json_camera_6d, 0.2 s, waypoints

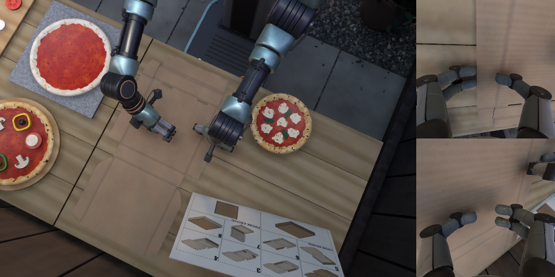R -138 -12 1081, 38 51 77, 77 29 -57, 28, tips 0 -23 129, 12 23 130, -12 23 130. L 13 -1 1095, -12 10 99, -89 -45 -7, 30, tips 0 24 129, 12 -23 131, -12 -23 131. Base. Camera 1086, 0 -16 -99
{"right": {"position": [-0.138, -0.012, 1.081], "rotation": [0.516, -0.809, 0.280, 0.769, 0.293, -0.568], "gripper": 0.028, "thumb": [0.000, -0.023, 0.129], "index": [0.012, 0.023, 0.130], "middle": [-0.012, 0.023, 0.130]}, "left": {"position": [0.013, -0.001, 1.095], "rotation": [-0.437, 0.889, -0.140, -0.891, -0.449, -0.068], "gripper": 0.030, "thumb": [0.000, 0.024, 0.129], "index": [0.012, -0.023, 0.131], "middle": [-0.012, -0.023, 0.131]}, "base": [0.000, 0.000, 0.000]}

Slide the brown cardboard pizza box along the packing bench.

{"right": {"position": [-0.136, -0.012, 1.088], "rotation": [0.511, -0.814, 0.276, 0.762, 0.280, -0.584], "gripper": 0.036, "thumb": [0.000, -0.030, 0.132], "index": [0.012, 0.023, 0.131], "middle": [-0.012, 0.023, 0.131]}, "left": {"position": [0.013, 0.000, 1.096], "rotation": [-0.437, 0.889, -0.139, -0.891, -0.449, -0.068], "gripper": 0.030, "thumb": [0.000, 0.024, 0.129], "index": [0.012, -0.023, 0.131], "middle": [-0.012, -0.023, 0.131]}, "base": [0.000, 0.000, 0.000]}
